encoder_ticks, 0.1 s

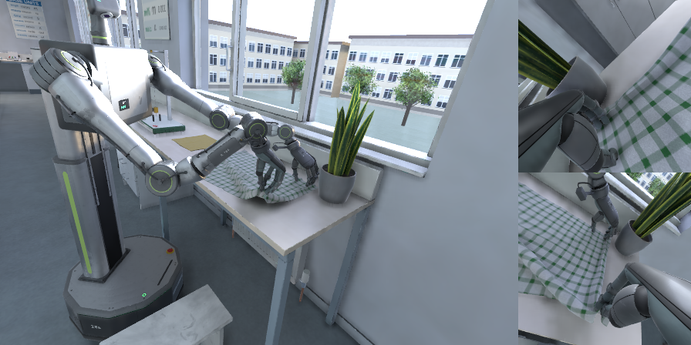R joints 44 11 88 25 -106 -16, 719 -188 958, -17 -12 -98, 80 56 -21, 0, tips 12 54 146, 26 57 149, 5 68 149, -15 57 145, -33 60 130. L joints 62 4 33 23 -53 -35, 901 92 872, 13 12 -98, -76 64 -3, 48, tips 18 -23 148, 25 -89 149, 5 -89 149, -15 -89 145, -33 -92 130. Torso joints 773. Camera 738 -1000 1380, -4 91 -41, 99 8 9
2551,2169,3046,2328,847,1868,0,12,54,146,26,57,149,5,68,149,-15,57,145,-33,60,130,2751,2090,2420,2304,1442,1651,48,18,-23,148,25,-89,149,5,-89,149,-15,-89,145,-33,-92,130,773

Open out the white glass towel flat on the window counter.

2551,2169,3046,2327,847,1868,0,22,89,127,22,35,138,6,56,144,-15,57,145,-33,60,130,2753,2090,2413,2305,1448,1649,48,18,-23,148,25,-89,149,5,-89,149,-15,-89,144,-32,-91,130,773
